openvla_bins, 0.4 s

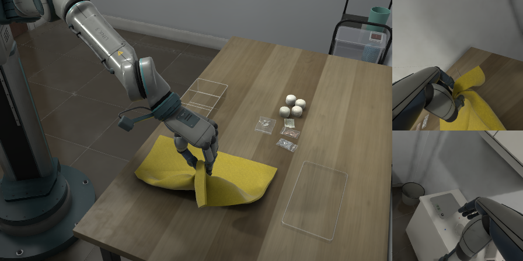R -617 -168 674, -1 77 64, 4 63 -77, 93, tips 15 -10 122, 21 103 119, 4 105 123, -13 105 119, -28 101 98. L 12 78 793, 18 79 58, -86 -16 48, 0, tips 20 -45 116, 20 -65 122, 4 -48 123, -13 -48 120, -28 -50 106. Camera 658, 1 -77 -63

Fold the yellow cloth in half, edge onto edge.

128 128 128 128 128 128 255 128 128 128 128 128 128 128 128 128 128 128 128 128 128 128 128 128 127 128 128 128 0 128 128 128 128 128 128 128 128 128 128 128 128 128 128 128
